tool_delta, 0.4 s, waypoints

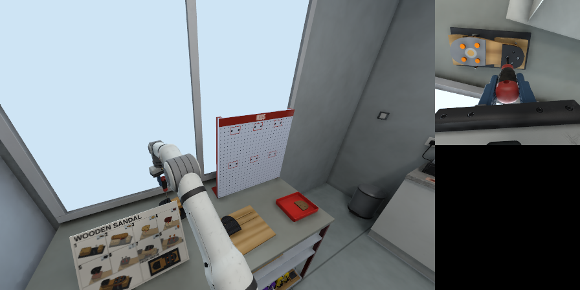R -312 564 676, 0 100 0, -70 1 -72, 31. Base. Camera 843, 0 43 90, 100 0 0

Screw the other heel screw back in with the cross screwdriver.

R500499493500500454491
